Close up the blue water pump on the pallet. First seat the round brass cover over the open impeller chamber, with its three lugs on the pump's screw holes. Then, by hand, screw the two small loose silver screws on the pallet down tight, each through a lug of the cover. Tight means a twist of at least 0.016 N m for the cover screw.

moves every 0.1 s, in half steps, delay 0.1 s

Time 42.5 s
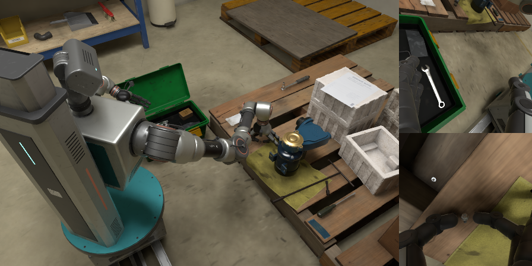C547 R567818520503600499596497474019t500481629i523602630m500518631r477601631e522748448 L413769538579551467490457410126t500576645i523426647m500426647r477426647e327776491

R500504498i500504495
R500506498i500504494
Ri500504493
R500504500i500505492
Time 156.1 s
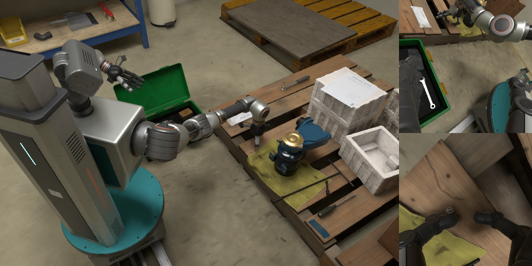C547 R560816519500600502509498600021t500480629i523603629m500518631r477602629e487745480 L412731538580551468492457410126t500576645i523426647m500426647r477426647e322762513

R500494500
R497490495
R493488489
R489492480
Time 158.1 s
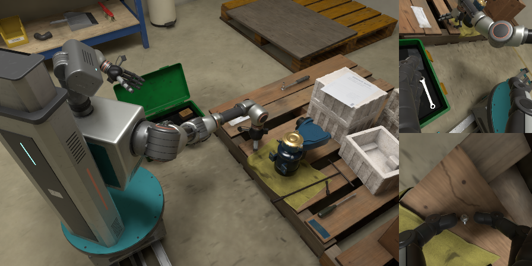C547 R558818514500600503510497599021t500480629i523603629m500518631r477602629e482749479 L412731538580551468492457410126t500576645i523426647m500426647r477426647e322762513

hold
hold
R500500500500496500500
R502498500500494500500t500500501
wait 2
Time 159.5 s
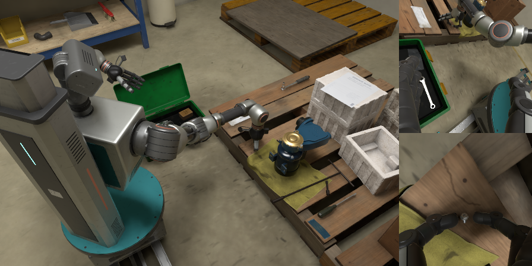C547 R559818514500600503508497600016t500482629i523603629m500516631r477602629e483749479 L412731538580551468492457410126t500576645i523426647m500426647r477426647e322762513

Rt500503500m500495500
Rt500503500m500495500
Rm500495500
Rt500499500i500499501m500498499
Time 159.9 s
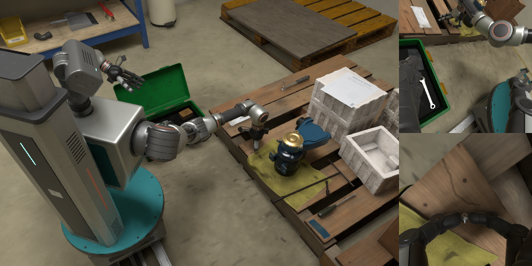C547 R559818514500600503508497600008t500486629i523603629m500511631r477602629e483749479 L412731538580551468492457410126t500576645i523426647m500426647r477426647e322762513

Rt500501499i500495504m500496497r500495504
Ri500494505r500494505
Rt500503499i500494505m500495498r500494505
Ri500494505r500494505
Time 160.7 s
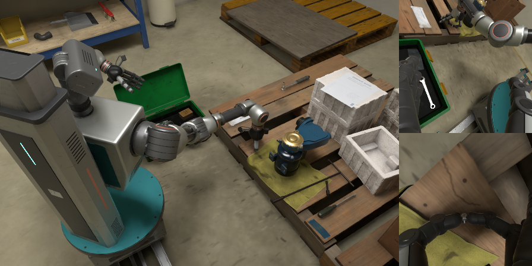C547 R558818514500600503508497600006t500486628i523590639m500510630r477590639e483749479 L412731538580551468492457410126t500576645i523426647m500426647r477426647e322762513

R500494500i500497502
R500490500
R500486500t500503499i500497501r500498501
R502480500i500500499
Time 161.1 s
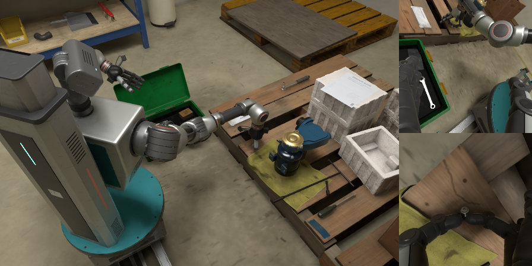C547 R558817515500600503508497600002t500487628i523587641m500507629r477586641e482749479 L412731538580551468492457410126t500576645i523426647m500426647r477426647e322762513

R502478500i500500499m500498499r500499500
R500476500t500503501i500517488m500498502r500517488
R500480500t500504501
R500490500t500504501
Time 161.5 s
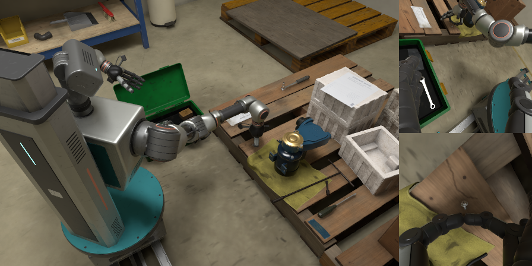C547 R558812514500600503508497600000t500489628i523596635m500505630r477594636e481748480 L412731538580551468492457410126t500576645i523426647m500426647r477426647e322762513

Rt500501500m500499500
Rt500502498i500499500m500495497r500500499
Rt500503497i500496504m500493496r500496503
R498502502500496500500t500502498m500495497
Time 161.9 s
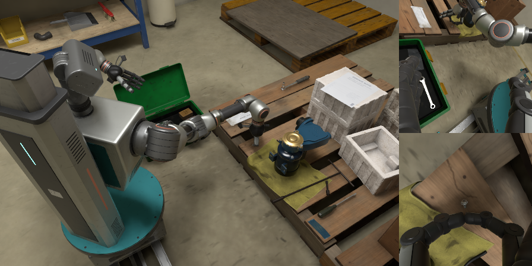C547 R558811514500600503508497600000t500491629i523600631m500504631r477600631e481748481 L412731538580551468492457410126t500576645i523426647m500426647r477426647e322762513

R494510503500488500500t500497499i500500501m500503499r500501500
R490518503500484500500t500492500i500503498m500511500r500503498
R490520501500486500500t500491501i500503497m500513501r500504497
R494520501500492500500t500493501m500510501
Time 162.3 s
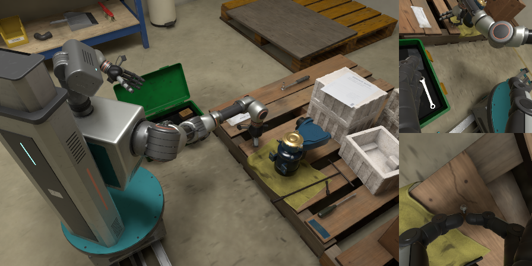C547 R557814515500600503499497600006t500487628i523600631m500510630r477601630e481749480 L412731538580551468492457410126t500576645i523426647m500426647r477426647e322762513

R498520500500496500500
R500518500
R500514500
R500510500t500499500
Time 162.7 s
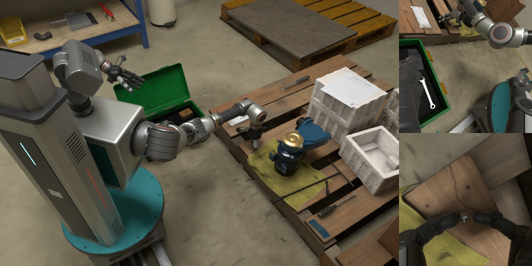C547 R556818515500600502496498600018t500482629i523602629m500517631r477603629e481750479 L412731538580551468492457410126t500576645i523426647m500426647r477426647e322762513

hold
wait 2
Rt500505501m500495500
R498502500
Rm500495500
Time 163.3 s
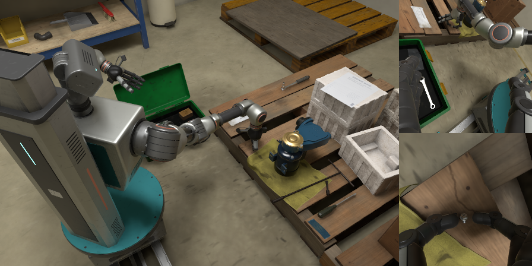C547 R556818515500600502497498600015t500483629i523602629m500515631r477603629e481750478 L412731538580551468492457410126t500576645i523426647m500426647r477426647e322762513

Rt500503500m500495500
Rt500503500m500495500
Rt500499500m500499499
Rt500500498i500497502m500497497r500498501
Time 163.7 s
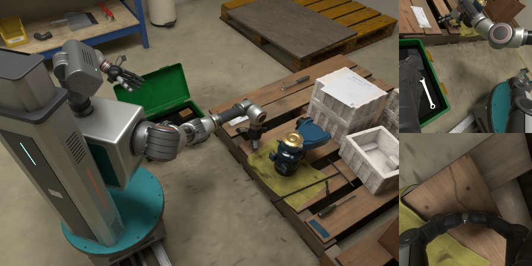C547 R556818515500600503497497600008t500486629i523602629m500511631r477603629e481750478 L412731538580551468492457410126t500576645i523426647m500426647r477426647e322762513

Rt500501498i500494505m500496497r500495505
Rt500502499i500494505m500495498r500493506
Ri500494505r500494504
Ri500494505r500495504
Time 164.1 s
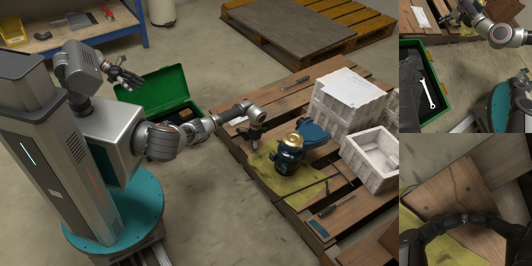C547 R556818515500600503496497600007t500486628i523597634m500510630r477596635e481750478 L412731538580551468492457410126t500576645i523426647m500426647r477426647e322762513

R500498500i500493504r500496503
R500496500t500503499i500493504r500495503
R500490500i500493504r500498501
R500486500i500495503r500498501
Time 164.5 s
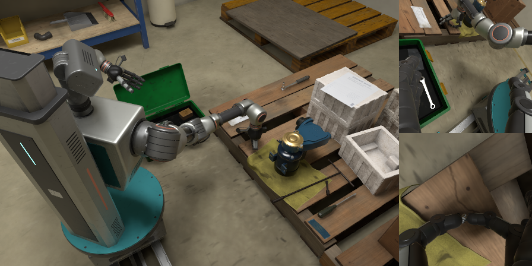C547 R556817515500600503496497600005t500487628i523588640m500509630r477590639e480750479 L412731538580551468492457410126t500576645i523426647m500426647r477426647e322762513

R500482500i500495503m500496498r500496502e497490510
R500480500
Rr500495503
R500498500t500503499r500495502
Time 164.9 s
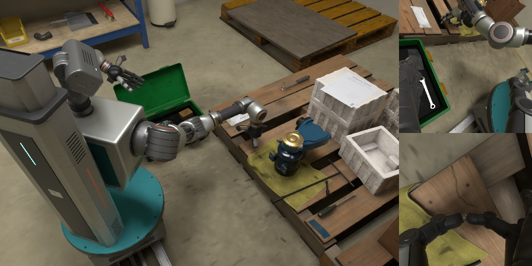C547 R556814515500600503497497600005t500487628i523583642m500509630r477586641e480749480 L412731538580551468492457410126t500576645i523426647m500426647r477426647e322762513

hold
hold
hold
Re504512488
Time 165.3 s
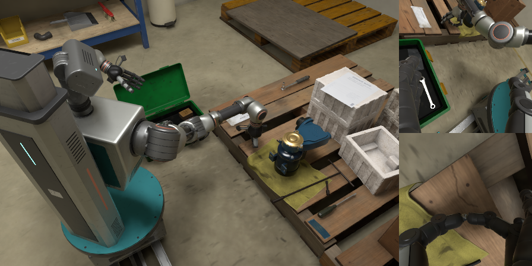C547 R556814515500600503497497600005t500487628i523583643m500509630r477582643e480749480 L412731538580551468492457410126t500576645i523426647m500426647r477426647e322762513

Re509524477
R500500500e512528473
R500500500500502500500e512526473
R498494500500520502500e503508492
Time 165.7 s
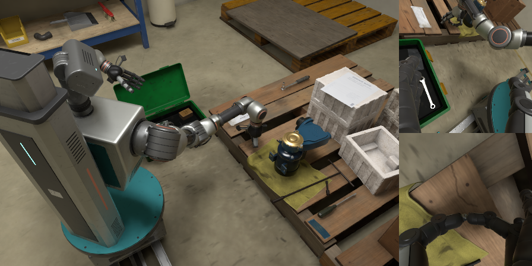C547 R556814515500600502497498600005t500487628i523583643m500509630r477582643e481753476 L412731538580551468492457410126t500576645i523426647m500426647r477426647e322762513

R500486498500546502500
R498478498500562502500
R498474498500570502500
R496470499500576502500
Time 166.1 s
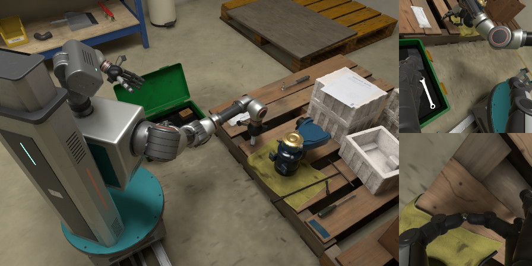C547 R556810515500600502532498595005t500487628i523583643m500509630r477582643e481752477 L412731538580551468492457410126t500576645i523426647m500426647r477426647e322762513

R496464497498580502500
R497458495498584502500
R496456497498586500500
R496452497498586500500e484466528
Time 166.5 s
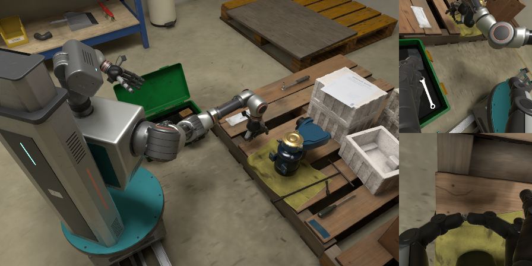C547 R555802514500600502582499558005t500487628i523583643m500509630r477582643e478748481 L412731538580551468492457410126t500576645i523426647m500426647r477426647e322762513

R494448497498586502500
R495446495498584502500
R497444494498582502500
R499440492498580502500
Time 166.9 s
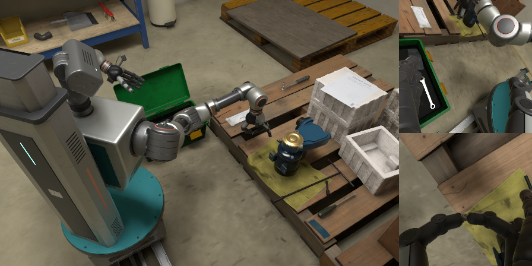C547 R554791513500600501600500497005t500487628i523583643m500509630r477582643e475741487 L412731538580551468492457410126t500576645i523426647m500426647r477426647e322762513

R499438492498576500500
R499438490501570492500
R500438488504564484500
R502438486507544479500
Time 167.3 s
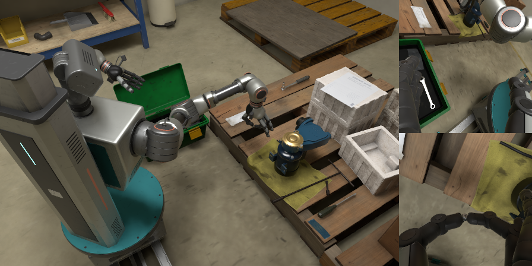C547 R554777511504600502582497443005t500487628i523583643m500509630r477582643e472734492 L412731538580551468492457410126t500576645i523426647m500426647r477426647e322762513

R502436484507522477500e463502503
R505438480506508473500
R509442477506506471500e471518492
R514448472508506471500e483536479
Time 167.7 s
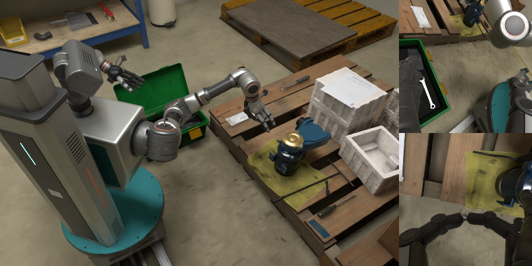C547 R555761506527596506569485429005t500487628i523583643m500509630r477582643e463734492 L412731538580551468492457410126t500576645i523426647m500426647r477426647e322762513

R521456465508506469500e497554467
R528468458509506467500e504568456
R533480454511506467500e510576447
R535492454511506467500e513580435
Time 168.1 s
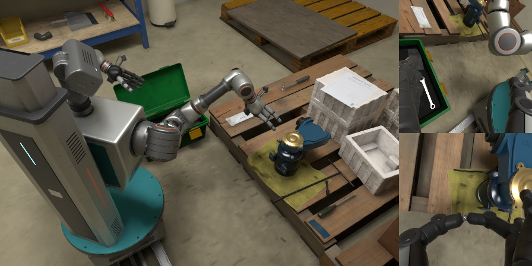C547 R561754499547588510562476425005t500487628i523583643m500510630r477582643e462744486 L412731538580551468492457410126t500576645i523426647m500426647r477426647e322762513

R537500455511506465500e513584423
R534504456513504465500e507580418
R532506458515504468500e502572415
R530506460515504468500e493558422
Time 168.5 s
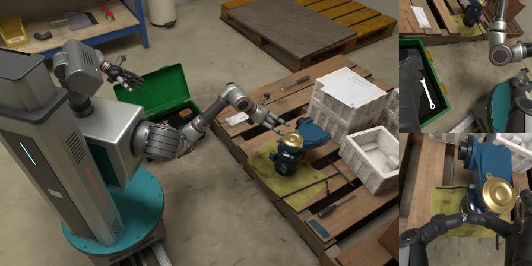C547 R569753488570570516550468420005t500487628i523583643m500510630r477582643e465765466 L412731538580551468492457410126t500576645i523426647m500426647r477426647e322762513

R530506462513504467500
R527506465513504467500
R525508469512504469500e479540430
R520512475512504471500e487542417
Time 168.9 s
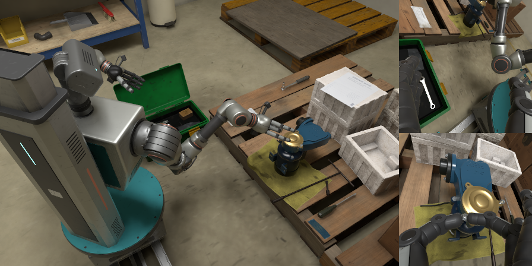C547 R576754480585550519540465415005t500487628i523583643m500510630r477582643e461774452 L412731538580551468492457410126t500576645i523426647m500426647r477426647e322762513

R517516480512502473500e482534425
R512516484512502475500e476522444
R510514487509502477500e479518451
R505510491506500485500e489512464
